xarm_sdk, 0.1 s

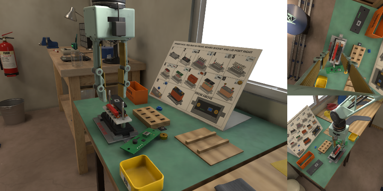R 808 -193 132, 0 0 -100, 99 14 0, 55. Camera 620 -736 325, 46 82 -34, 88 -48 2
arm.set_servo_cartesian([807.8, -193.5, 132.4, 179.8, 0.1, 98.2])
arm.set_gripper_position(265)

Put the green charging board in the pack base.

arm.set_servo_cartesian([810.9, -199.8, 146.4, 179.8, 0.1, 107.2])
